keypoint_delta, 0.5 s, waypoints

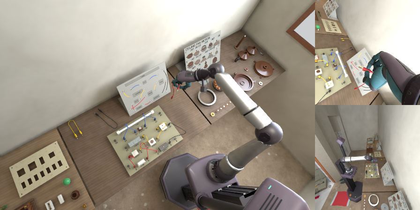R 196 838 482, -15 99 -5, -95 -13 30, 0, tips 18 35 106, 19 56 108, 7 45 63, -10 43 56, -22 42 51. Base. Camera 1323, 8 91 40, 100 -9 0

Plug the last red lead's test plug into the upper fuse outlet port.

R337490387483496488494497491t500506497i502493496m500500500r500499500l500500500
